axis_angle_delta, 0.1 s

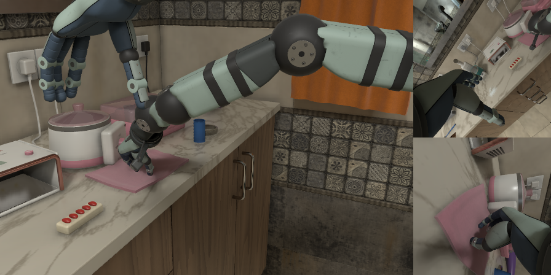R 695 -182 12, -4 -45 -89, 99 -12 2, 15, tips 11 20 104, 12 58 105, 5 37 62, -8 34 56. L 489 165 278, 0 0 -100, -100 0 0, 81, tips 13 10 103, 18 -89 104, 3 -89 105, -11 -90 102. Camera 218 477 370, 41 -85 -33, -90 -43 0

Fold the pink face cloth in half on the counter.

right position: -0.2 0.0 -0.7; rotation: 0.38 0.90 0.18 0.5; gripper: 1.5; thumb: 0.2 0.0 0.0; index: 0.0 0.0 0.0; middle: 0.0 0.0 0.0; ring: 0.0 0.0 0.0
left position: 0.1 0.0 0.0; rotation: 0.56 0.83 0.03 0.1
